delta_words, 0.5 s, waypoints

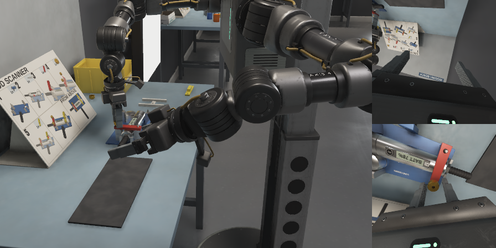R -239 570 1248, 0 100 0, 38 0 -92, 38. L -112 376 729, -79 46 41, -46 0 -89, 110. Base. Camera 647, 0 42 91, 100 1 0

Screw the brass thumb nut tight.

R left 1 near 1 ccw 6 close 6 L right 1 near 1 B500500501
